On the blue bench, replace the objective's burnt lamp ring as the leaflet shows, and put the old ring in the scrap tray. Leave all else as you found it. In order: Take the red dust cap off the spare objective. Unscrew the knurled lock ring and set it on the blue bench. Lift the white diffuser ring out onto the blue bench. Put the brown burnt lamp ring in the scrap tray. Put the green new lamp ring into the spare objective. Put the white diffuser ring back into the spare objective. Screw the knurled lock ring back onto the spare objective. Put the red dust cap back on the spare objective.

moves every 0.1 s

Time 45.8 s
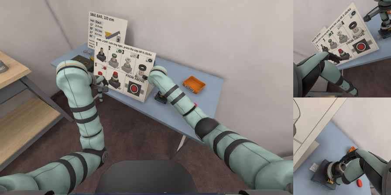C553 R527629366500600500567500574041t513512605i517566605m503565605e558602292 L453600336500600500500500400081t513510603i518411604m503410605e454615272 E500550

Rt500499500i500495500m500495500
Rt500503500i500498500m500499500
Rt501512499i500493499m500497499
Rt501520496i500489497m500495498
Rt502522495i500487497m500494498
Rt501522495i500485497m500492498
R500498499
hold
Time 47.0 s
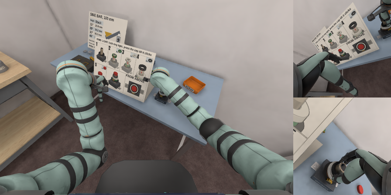C553 R527629366500600501553499585036t513514605i518563606m503563605e562602291 L453600336500600500500500400081t513510603i518411604m503410605e454615272 E500550

R501498498500467500500
R501499499500461500500
R501499499500456500500
R501499498499453501500
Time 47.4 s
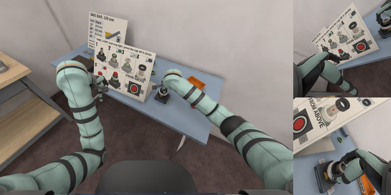C552 R527629366501600501493499600036t513514605i519563606m503563605e580598292 L453600336500600500500500400081t513510603i518411604m503410605e454615273 E500550

R501499499499452501500
R500499499500452501500
R501499498500452501500
R501498499500453500500
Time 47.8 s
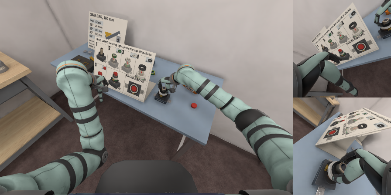C552 R527629366500600500435500576036t513514604i518563606m503563605e591590294 L453600336500600500500500400081t513510603i518411604m503410605e453615273 E500550

R501498499500453500500
R500498499500455501500
R500498499500459501500
R500498499500465500500
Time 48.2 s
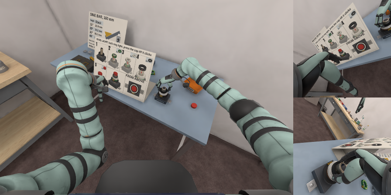C553 R527629366499600501402499518036t513514604i519563606m503563605e585584300 L453600336500600500500500400081t513510603i518411604m503410605e454615272 E500550

R500497499500473500500
R500497499500481500500
R500496499500488500500
hold
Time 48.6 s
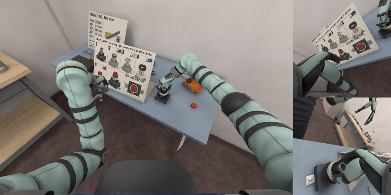C553 R527629365499600501401499487036t513514605i519563606m503563605e578581304 L453600336500600500500500400081t513510603i518411604m503410605e454615272 E500550

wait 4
R500498498
hold
hold
hold
Rt500513498i499491498m501495499
Rt500502500i500498500m500499500
Rt500499500i500501500m500501500
Rt500499500i500502500m500502500
Rt500499500i500502500m500502500
Rt500498500i500502500m500503500
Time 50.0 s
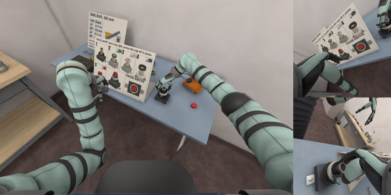C553 R527629365499600501401499486041t513512605i518566606m503566606e578581304 L453600336500600500500500400081t513510603i518411604m503410605e454615272 E500550

Rt500493500i500507500m500507500
Rt500495500i500506500m500506500
hold
Ri499501500
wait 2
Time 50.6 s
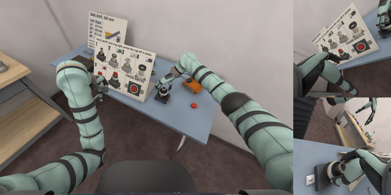C553 R527629365499600501401499486053t513507605i518572606m503572606e578581304 L453600336500600500500500400081t513510603i518411604m503410605e454615272 E500550

hold
hold
R499498499
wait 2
R500498499500509500500
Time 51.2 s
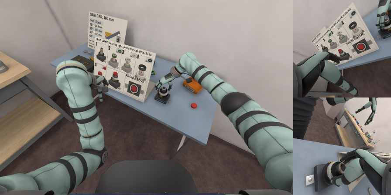C553 R527629365499600501401499488053t513507605i518572606m503572606e578581304 L453600336500600500500500400081t513510603i518411604m503410605e454615272 E500550

R500498499500520500500
R500498499500532500500
R500498499500542500500
R500498498500547500500
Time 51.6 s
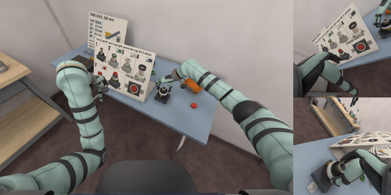C553 R527629366501600500409500541053t513507605i518572606m503572606e588585299 L453600336500600500500500400081t513510603i518411604m503410605e453615272 E500550

R499499498500550501500
R498499499500552501500e504512490
R498499500500552500500
R499499500501552500500
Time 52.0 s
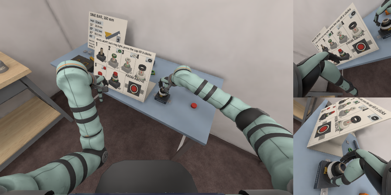C552 R527629366500600500465500594053t513507605i518572606m503572606e591589295 L453600336500600500500500400081t513510603i518411604m503410605e453615273 E500550

R500499499501552500500
R500499499500551499500
R499499499500548499500
R499499499500541499500
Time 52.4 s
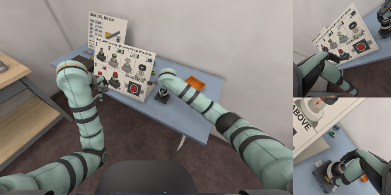C552 R527629366498600501538500592053t513507605i518572606m503572606e576597294 L453600336500600500500500400081t513510603i518411604m503410605e454615272 E500550

R499499498500534498500
R500499498500524498500
R500499498499516498500
R500499498499508499500
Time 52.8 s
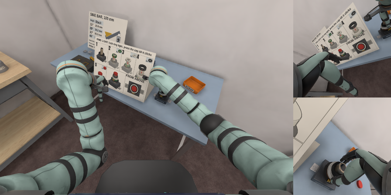C552 R527629366500600500566500575053t513507605i518572606m503572606e563599294 L453600336500600500500500400081t513510603i518411604m503410605e454615272 E500550

hold
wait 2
Rt500502500m500497500
Rt500504500i500497500m500495500
Rm500495500
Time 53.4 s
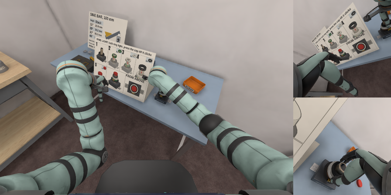C552 R527629366500600500566500575051t513507605i518572606m503571606e562599294 L453600336500600500500500400081t513510603i518411604m503410605e454615272 E500550

Rt500504500m500494500
Rt500504500i500496500m500494500
Rt500504500m500494500
Rt499504500i500495500m500499500
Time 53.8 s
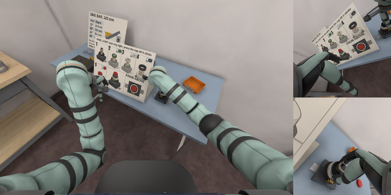C553 R527629366500600500566500575041t513512605i517567606m503564606e562599294 L453600336500600500500500400081t513510603i518411604m503410605e454615272 E500550

Rt499504499i500494499m500500499
Rt500499500i500494500
Rt500506499i500495499m500495499
Rt501513498i500491498m500492498
Rt501517497i500489498
Rt501519496i500488497m501492498
Rt502520495i499487497
Rt501513498i499491499m501494499
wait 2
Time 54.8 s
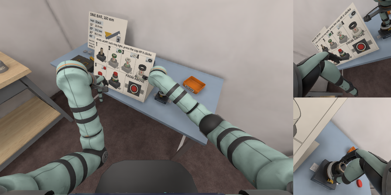C553 R527629366500600500566500575037t513514604i517564606m503564605e562599294 L453600336500600500500500400081t513510603i518411604m503410605e454615272 E500550

R500498499500493500500
R500498499500484500500
R500498499500474500500e532493503
R500498499501466500500
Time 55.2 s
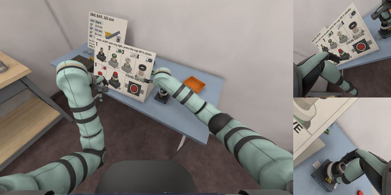C553 R527629366500600500541500591037t513514604i517564606m503563606e570598295 L453599336500600500500500400081t513510603i518411604m503410605e454615272 E500550

R500498499500461500500t501515497i500490498
R499498499500457500500t501517497i500489498m500493498
R499498499500454501500t501519496i500488497m500492498
R500498499499452501500t501520496i500487497
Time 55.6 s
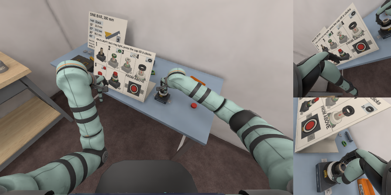C553 R526629366501600500475500597036t513514604i518564605m503563605e586592294 L453599336500600500500500400081t513510603i518411604m503410605e453615273 E500550

R500498499500452501500
R500498499500452501500
R500498499500453500500
R500498499500453501500
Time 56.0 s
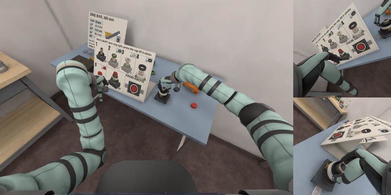C553 R527629366501600501417500556036t513514604i518564605m503563605e592585296 L453599336500600500500500400081t513510603i518411604m503410605e453615272 E500550

R500498499500455501500
R500498499500459500500
R499497499500466500500
R499497498500473500500
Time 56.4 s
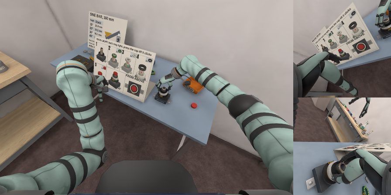C553 R527629366499600501400499501036t513514605i518564605m503563605e584581302 L453599336500600500500500400081t513510603i518411604m503410605e454615272 E500550

R500497498500481500500
R500496499500489500500t501517496i499489498m501494498
R499496498500495500500t501514498i499491499m501495499
Rt500516497i499490498m501494498
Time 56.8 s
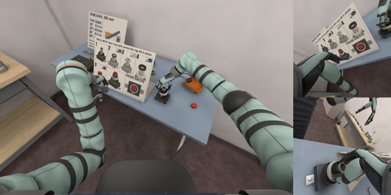C553 R527629365499600501401499486037t514514605i517564605m503563606e578579305 L453599336500600500500500400081t513510603i518411604m503410605e454615272 E500550

Rt501518496i500489498
Rt501521495i500487497m500493498
hold
hold
R499498498
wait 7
Rt500515498i500491499m501495499
Rt500504500i500497500m500499500
Rt500499500i500501500m500501500
Rt500499500i500502500m500502500
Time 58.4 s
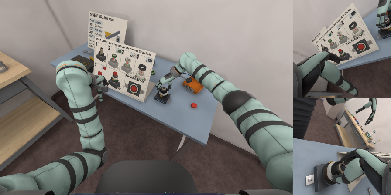C553 R526629365499600501401499486039t513512605i518564606m503563606e578579305 L453599336500600500500500400081t513510603i518411604m503410605e454615272 E500550

Rt500499500i500502500m500502500
R500499499t500499500i500503500m500503500
R500499499t500495500i500506500m500507500
Rt500495500i500506500m500507500
Rt500496500
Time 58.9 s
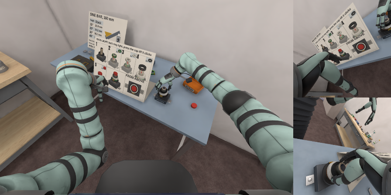C553 R527629365499600501401499486049t513508605i518570606m503570606e578579305 L453599336500600500500500400081t513510603i518411604m503410605e454615272 E500550

Rt500499500
hold
hold
R500497499500509500500
R500497499500521500500
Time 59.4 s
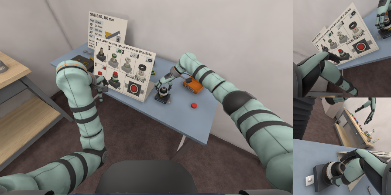C553 R527628366499600501400499492052t513507605i518572606m503572606e580580304 L453599336500600500500500400081t513510603i518411604m503410605e454615272 E500550

R500498498500532500500
R500499498500541500500
R500499499500547500500
R499498499500550501500
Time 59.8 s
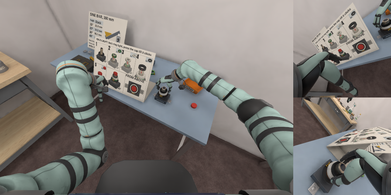C553 R527628366501600500409501541052t513507605i518572606m503572606e592582298 L453599336500600500500500400081t513510603i518411604m503410605e454615272 E500550

R499499498500552501500e507509491
R499499499500552500500
R499499500501552500500
R499499500501552500500
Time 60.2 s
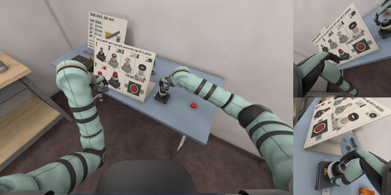C553 R527629366499600500474500597052t513507605i518572606m503572606e591587296 L453599336500600500500500400081t513510603i518411604m503410605e454615273 E500550

R500499499500551499500
R500498499500548499500
R500498499500542498500
R500499499500534498500
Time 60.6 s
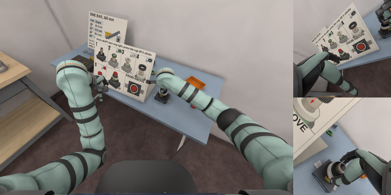C553 R527628366499600500545500589052t513507605i518572606m503572606e575594297 L453599336500600500500500400081t513510603i518411604m503410605e454615273 E500550

R500499498500524498500
R500499498499516498500
R500499498500508499500
hold
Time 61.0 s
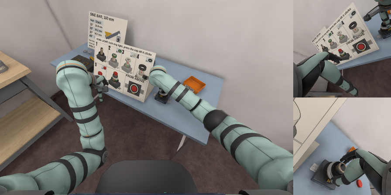C553 R527628366500600500567500575052t513507605i518572606m503572606e566596297 L453599336500600500500500400081t513510603i518411604m503410605e454615273 E500550

R500499499
R500499499
Rt499502500i500498500m500497500
Rt499504500i500496500m500495500
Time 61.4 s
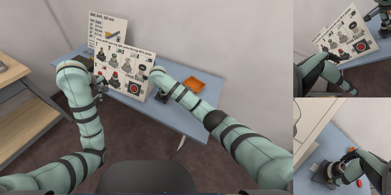C553 R527629366500600501567500575051t513507605i518571606m503571606e565596297 L453599336500600500500500400081t513510603i518411604m503410605e454615273 E500550

Rm500495500
Rt500504500i500496500m500494500
Rt500504500i500495500m500494500
Rt500504500i500495500m500494500
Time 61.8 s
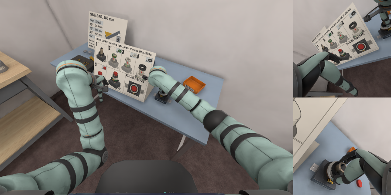C553 R527629366500600501567500575041t513512605i518566606m503565606e565596297 L453599336500600500500500400081t513510603i518411604m503410605e454615272 E500550

Rt500504500i500495500m500499500
Rt500501500i500499500m500498499
Rt501508499i500494499m501496499
Rt501516497i499490498m501493498
Rt501514497
Rt501515497i499489498m500492498
hold
Rm500492498
hold
R500498498500499500500
R500498498500493500500
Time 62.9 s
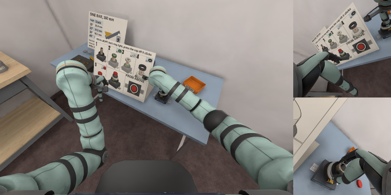C553 R527629366500600501566499575037t513514604i518564605m503564606e566596296 L453599336500600500500500400081t513510603i518411604m503410605e454615272 E500550

R500498499500485500500t501515497i500489498
R500498499500475500500t500514497e529491502
R500498499500467500500
R500498499500460500500t500515497
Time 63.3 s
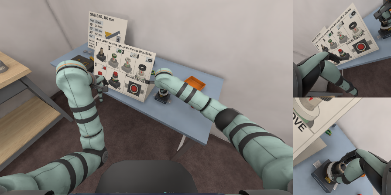C553 R527629366501600501535499594037t513514604i518563605m503563606e577593297 L453599336500600500500500400081t513510603i518411604m503410605e454615272 E500550

R500498498499456501500t500518497i499488498m500492498
R500498498499454501500t500520496i499487497m500491498
R500498499500453501500t500521496i499486497
R500498499500452501500
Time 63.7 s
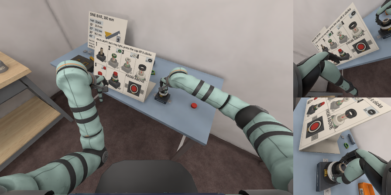C553 R526629366500600500467500594036t513514604i518563605m502563606e591587296 L453599336500600500500500400081t513510603i518411604m503410605e454615272 E500550

R501498498500452500500
R501498499500452500500
R500498500500453501500
R500498499500456501500
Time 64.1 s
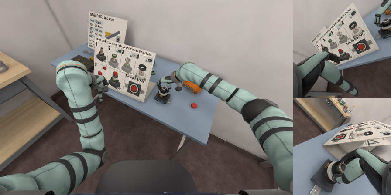C553 R527629366500600501412500548036t513514605i518563605m503563606e593581299 L453599336500600500500500400081t513510603i518411604m503410605e454615273 E500550

R500498499500459501500
R500497499500465500500
R499497499500473500500
R499497499499482500500
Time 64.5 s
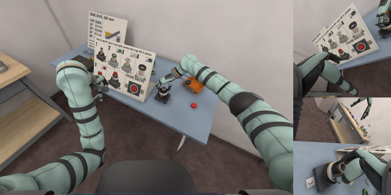C553 R527629365499600501400499497036t514514605i518563605m503563606e582579304 L453599336500600500500500400081t513510603i518411604m503410605e454615272 E500550

R500496499500489500500
R500496499500494500500
hold
hold
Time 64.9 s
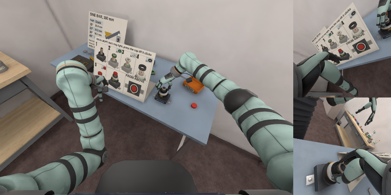C553 R527628365499600500401499486036t514514605i518563605m503563606e579578305 L453599336500600500500500400081t513510603i518411604m503410605e454615272 E500550

Rt498521495m501491497
hold
hold
R500498498
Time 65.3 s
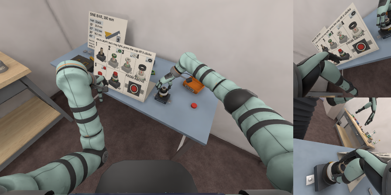C553 R527628365499600500401499486036t513514605i518563605m503563606e579578305 L453599336500600500500500400081t513510603i518411604m503410605e454615272 E500550

hold
R500498499
hold
Rt499513498i500492499m501494499
Rt500502500i500499500m500499500
Rt500499500i500501500m500501500
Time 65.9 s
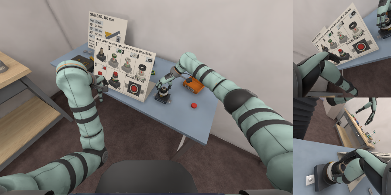C553 R527629365499600500401499486039t513513605i518564606m503564606e579578305 L453599336500600500500500400081t513510603i518411604m503410605e454615272 E500550

Rt500499500i500501500m500501500
Rt500498500i500502500m500502500
Rt500498500i500502500m500503500
Rt500493499i499507499m500508499
Rt500495499m500506499
Ri499504500
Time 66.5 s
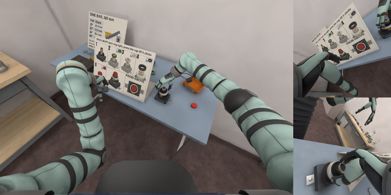C553 R527628365499600500401499486051t513507604i518570605m503571606e579578305 L453599336500600500500500400081t513510603i518411604m503410605e454615272 E500550

Rt500499500
hold
hold
Rt500501500
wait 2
R499497499500510500500
R499497499500521500500
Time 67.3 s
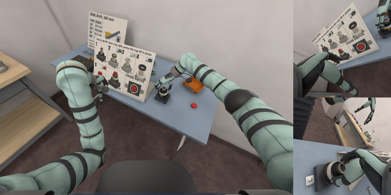C553 R527628365499600500400499492052t513507604i517571605m503572605e581578305 L453599336500600500500500400081t513510603i518411604m503410605e454615272 E500550

R500498498500532500500
R501499498500541500500
R501499499500547500500
R500498499500551500500
